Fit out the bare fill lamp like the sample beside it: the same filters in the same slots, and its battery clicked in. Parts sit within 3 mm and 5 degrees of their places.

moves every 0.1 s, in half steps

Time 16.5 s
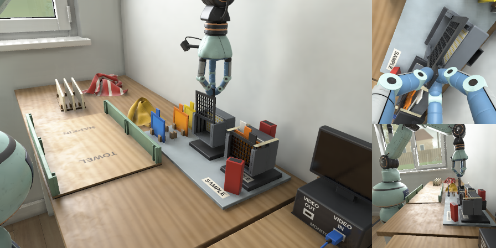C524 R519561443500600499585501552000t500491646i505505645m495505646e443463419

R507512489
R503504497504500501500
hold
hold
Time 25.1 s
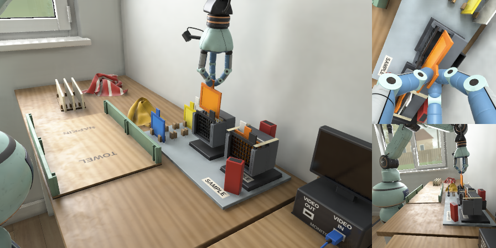C524 R519557450497600506585499553000t500491646i505505644m494505644e444464420

R503528497
R497524503493500496500i481479481
R493516511487500493500
R493506511491500494500m518480482
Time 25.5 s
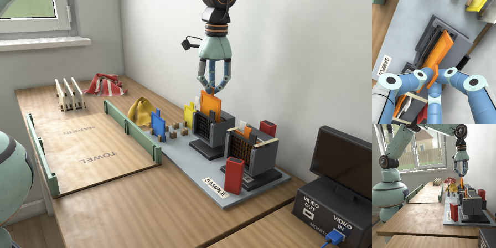C524 R519562451500600501585500553000t500491646i505504644m494504644e444465422

R497502505
hold
Rt500527481i482479482
R500502500
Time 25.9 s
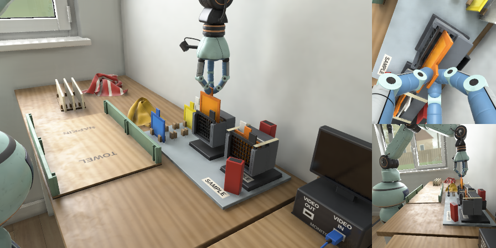C524 R519562451501600500585499553000t500491646i505504644m494504644e444465422

R500522500
R502544500m517479483
R502556500
R500556498
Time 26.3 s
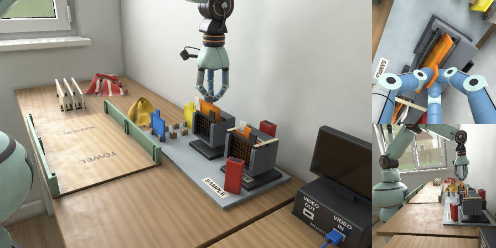C524 R519570452501600500585499553000t500491646i505504645m494504644e446468423

R500544500i483479483
R500528500t500521486i485487487m515487488
Rt500508496i495494496m505494496
R500502500t500499500i501500500m499500500
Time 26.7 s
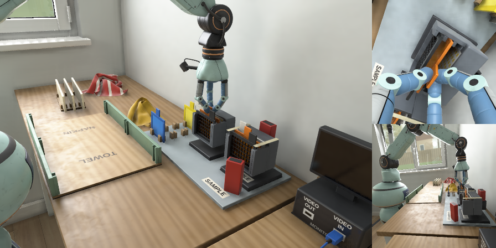C524 R519577451501600500585499553000t500490646i505505645m494505645e448471424

Rt500497500i503501500m497501500
Rt500496500i504502500m496502500
Rt500489500i511505501m491505501
Rt500489499i512506501m490505501
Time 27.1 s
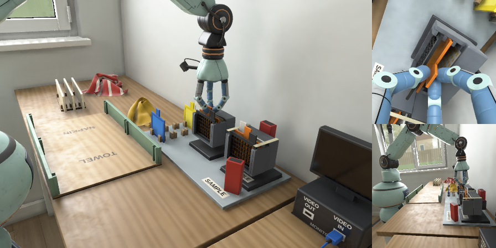C524 R519577451501600500585499553008t500486646i508506645m491506645e448471424

Rt500493500i509504501m492504501
R500498500t500499500m495502501
R500478500
R501452502t500498501i503502501m496502501
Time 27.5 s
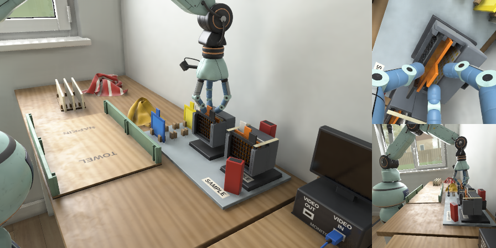C524 R519575451501600500585499553028t500478646i518511646m482511646e448470424

R497448528t500497500
R493462560500500498500
R488482592503500495500t500499500
R485494610506500493500i501500500
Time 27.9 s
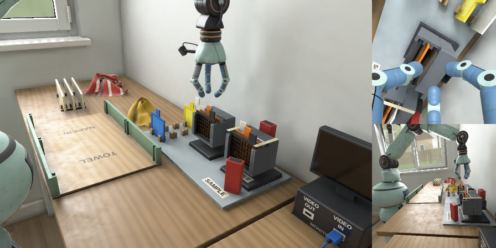C524 R517567464503600501585497553034t500475646i521512647m479512647e444468428

R483500619506500493500
R482504623506502491500
R483514621506502491500
R485524614506500493500
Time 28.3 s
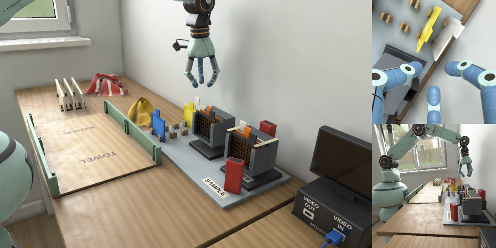C524 R514568490509599505585490552034t500475647i521512647m478512647e442475440

R488534582505500495500
R491540543
R496530517503500497500
R499514506
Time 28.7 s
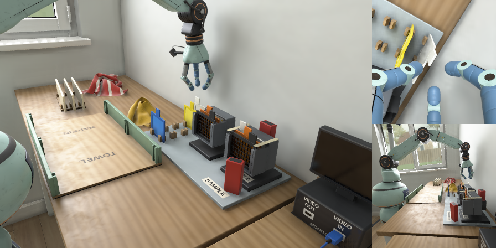C524 R512575502511599507585487551034t500475647i522512647m478512647e442481447

hold
hold
R502518500500498502500
R504538501499498504500
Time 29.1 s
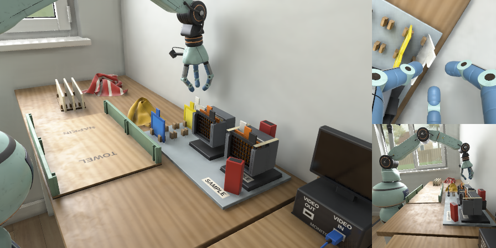C524 R512577502511599507584487552034t500475647i522512647m478512647e442482447

R503546503
R501546502
R500536500
R500524500
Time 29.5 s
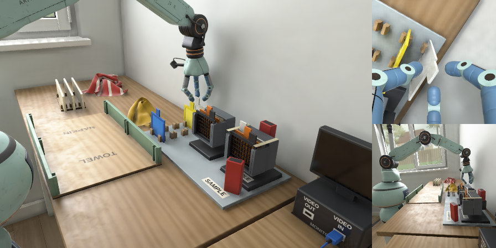C524 R512586503510599507584488552034t500475647i522512647m478512647e444488449

R500512500
hold
hold
Rt500505500i495497500m505497500
hold
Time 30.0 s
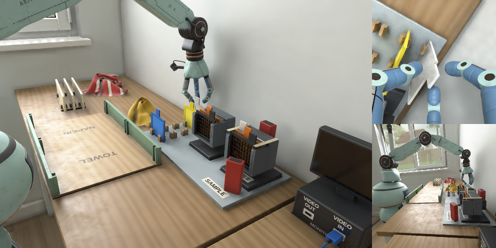C524 R512588503510599507584488552033t500476647i521512647m479512647e445489449

Rt500505500i495497500m505497500
Rt500505500i495497500m505497500
Rt500505500i495497500m505497500
Rt500505500i495497500m505497500
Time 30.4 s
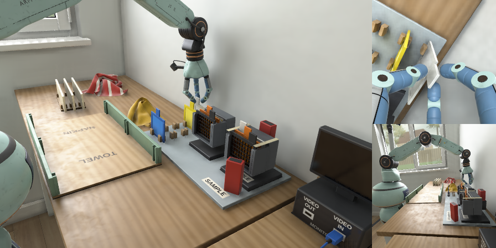C524 R512588503510599507584488552018t500483647i515508647m485508647e445489449

Rt500505500i495497500m505497500
Rt500505500i495497500m505497500
Rt500505500i495497500m505497500
Rt500501499i494497499m506497499
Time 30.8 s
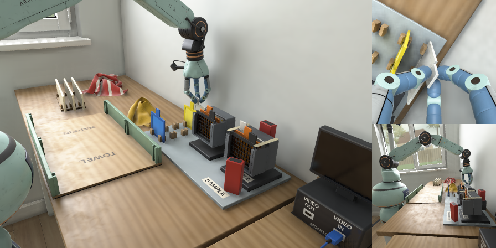C524 R512588503510599507584488552007t500488647i510506648m490506648e445489449

Rt500500499i494496499m506496499
Rt500511495i487492492m513492492
Rt500521489i478487482m522487482
Rt500528483i470482471m530482471
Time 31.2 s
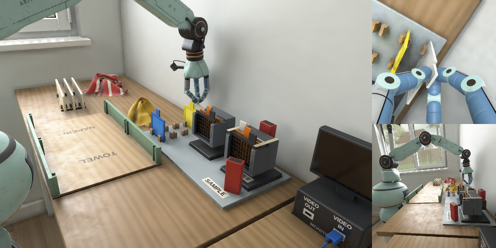C524 R512588503510599507584488552000t500489647i506504647m494504647e445489449

Rt500526483
R500498500t500526483
R500482500
R500462500i471482473
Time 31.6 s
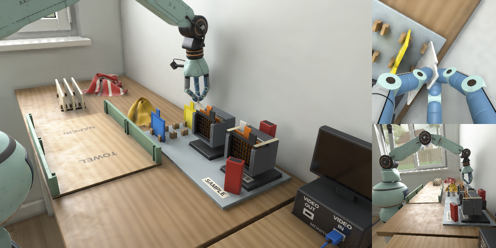C524 R512585503510599507584488552000t500490646i505504646m495504646e444488448

R498432500
R499406498
R500390498
R501386496
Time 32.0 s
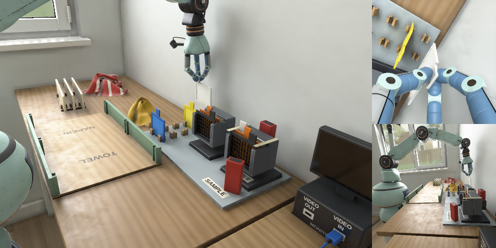C524 R512564502511599507584487552000t500490646i505504646m495504646e441479446

R503388486500500502500
R506398468499500504500
R510432434499500506500
R516466403501500506500
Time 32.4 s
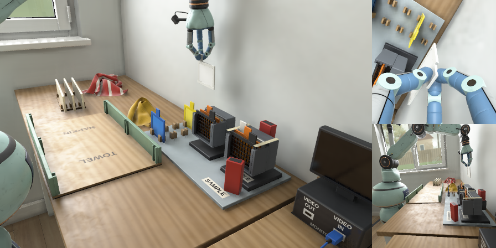C524 R513546492508599507585490552000t500490646i505504646m495504646e439470440

R520490385500500508500
R522502384500500508500
R519506389500500508500
R512504402499500506500
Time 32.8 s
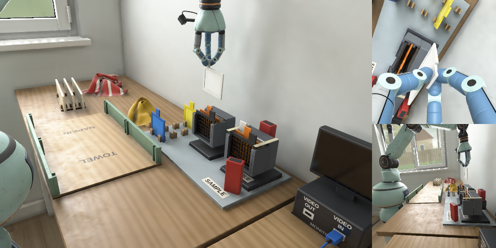C524 R518546468502600508585494552000t500490646i505504646m495504646e440463427

R506518425
R502534457
R502542484
R501540494
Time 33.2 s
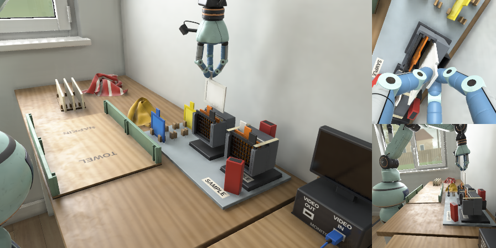C524 R518553459502600507585495552000t500490646i505504646m495504646e441462423

R500524500
R500508500
hold
hold
R500508500501500504500
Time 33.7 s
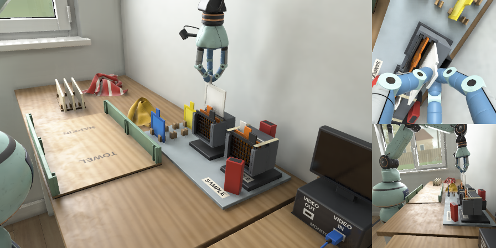C524 R518555459502600507585495552000t500490646i505504646m495504646e442463423

R502516499
R505522495501500502500
R503522497500500500500
R497522503493500496500
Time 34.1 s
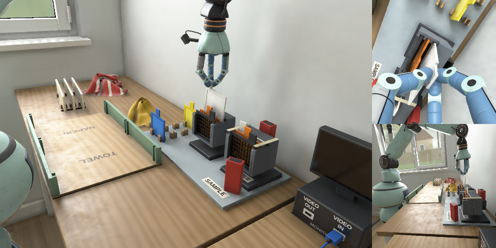C524 R519560459500600508585496552000t500490646i505504646m495504646e444465423

R493520511487500493500
R493512511
hold
hold
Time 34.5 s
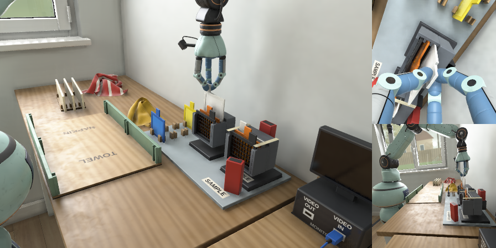C524 R518562460503600502585497553000t500490646i505504646m495504646e443466426

hold
R500522500
R500544500
R500556500
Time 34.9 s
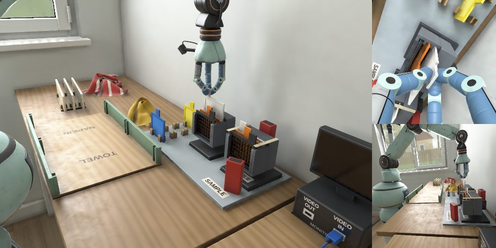C524 R518566460503600502585497553000t500490646i505504646m495504646e445467426

R500554500
R500546500
R500530500t500520488i477486481m523486481
Rt500507497i492495495m508495495
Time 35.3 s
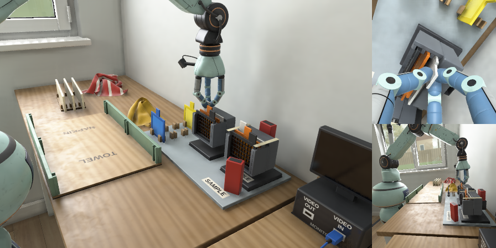C524 R518577460503600502585497553000t500490646i505504646m495504646e447471428

Rt500499500i501500500m499500500
Rt500497500i503501500m497501500
Rt500495499i504502499m496502499
Rt500488499i511506500m489506500
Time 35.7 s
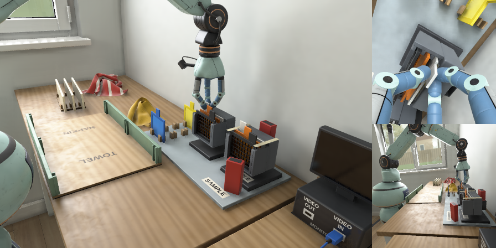C524 R518577460503600502585497553006t500486646i508506646m492505646e447471428

Rt500488499i511506500m489506500
Rt500494501i509504501m491504501
R500498500t500500501
R500480500
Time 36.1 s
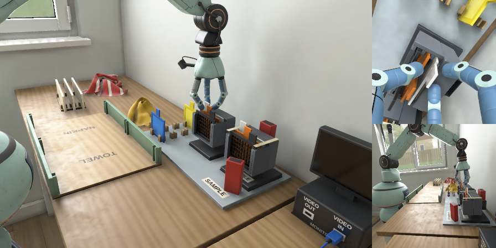C524 R518577460503600502585497553028t500477647i518511646m482511646e447471428

R501458496t500498500i504502500m496502500
R506452477498490500500t500490500i510506500m490506500
R510458451498476500500
R518474428498454500500
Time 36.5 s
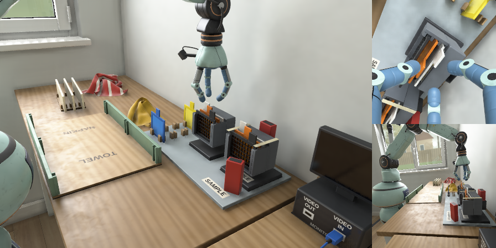C524 R519568455503600502580496560044t500470647i526515647m475515647e445467424

R522490411496432499500
R522502409496422499500
R519504414496420499500
R517502422497418497500
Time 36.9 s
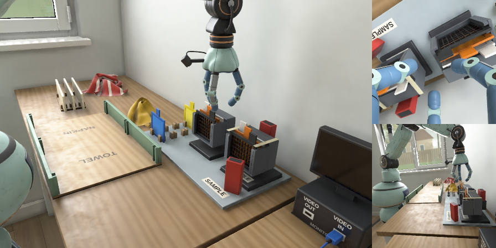C524 R524567436503600502538497593050t500467647i528517647m472516647e447465415

R516500426497418495500
R514500425497418495500
R512498425499418498500
R515498423499420498500
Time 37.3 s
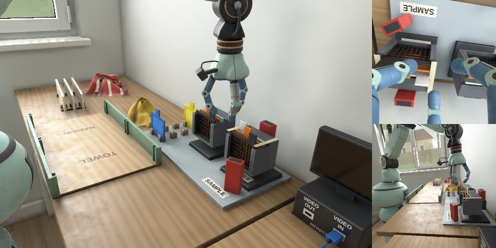C524 R527567419504600503476498597050t500467647i528517647m472517647e448464407

R515502421499420496500
R516518419499420496500
R517536422501424496500
R514546444501442496500
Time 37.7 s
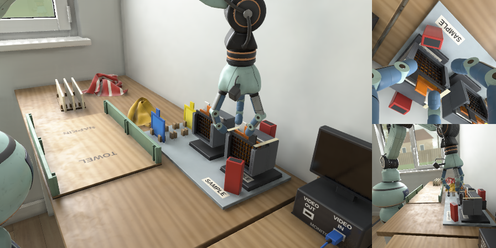C524 R530571402505600506426499567050t500467647i528517647m472517647e451466399

R508546469500460498500
R500530490500480498500
hold
R500500500498498500500
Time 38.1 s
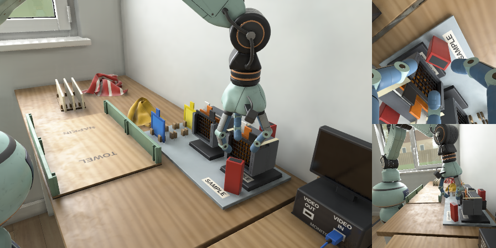C524 R531577398505600508415500552050t500467647i528517647m472517647e454470396

hold
hold
R501520502500498500500
R501542502
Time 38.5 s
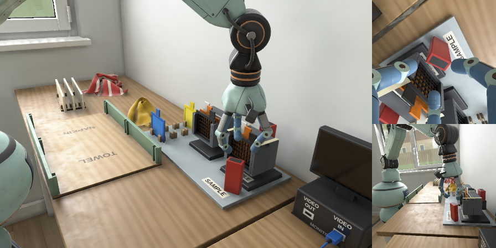C524 R532579398504600507414500551050t500467647i528517647m472517647e455471396

R501552502500498500500
R501552502
R500542500
R500526498
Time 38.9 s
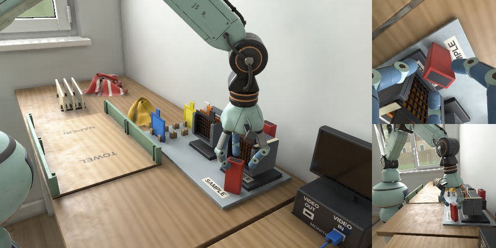C524 R532589399504600507414500550050t500467647i528517647m472517647e458477397

hold
R500504500
R500500500
Rt500506500i496497500m504497500
hold
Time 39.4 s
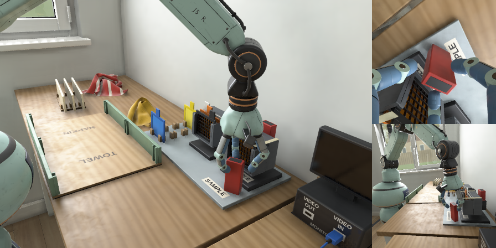C524 R532591398504600507414500550048t500469647i528516647m472516647e459477397

Rt500506500i496497500m504497500
Rt500506500i495498500m504498500
Rt500506500i495498500m504498500
Rt500506500i495498500m504498500
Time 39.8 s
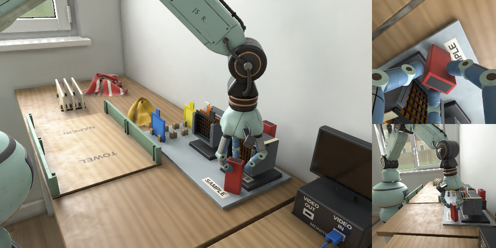C524 R532591398504600507414500550034t500477647i522513647m477513647e459477397

Rt500506500i496497500m504498500
Rt500505500i496497500m504498500
Rt500506500i496497500m504498500
Rt500500499i495497500m504498500
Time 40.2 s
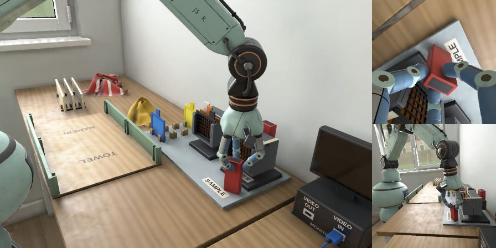C524 R532591398504600507414500550024t500483647i518510647m481511647e459477397

Ri499500500m505497500
Rt500510496i489494494m510494495
Rt500520491i478488487m520489488
Rt500523489i474486483m524487484
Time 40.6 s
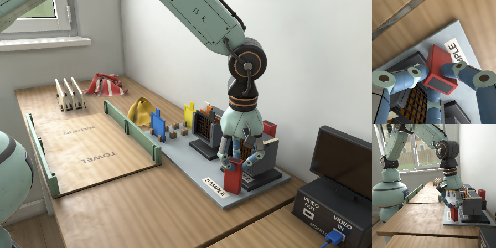C524 R532591398504600507414500550020t500485646i517510647m484509647e459477397

Rt500516492i479488487m519489488
R500488500
R500470500i479487487
R500444500
